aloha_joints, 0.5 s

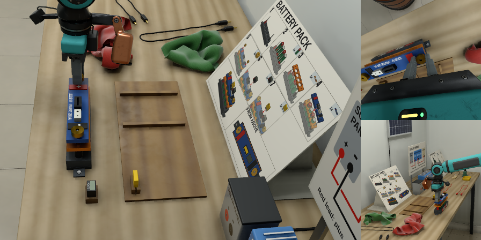R joints -12 -5 109 0 76 17, 589 109 105, 0 0 -100, 9 100 0, 23. Camera 648 -741 719, 17 74 -65, 99 -13 11
[-0.203, -0.089, 1.897, 0.001, 1.327, 0.294, 0.21]

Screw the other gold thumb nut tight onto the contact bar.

[-0.204, -0.090, 1.899, 0.004, 1.334, 1.565, 0.00]
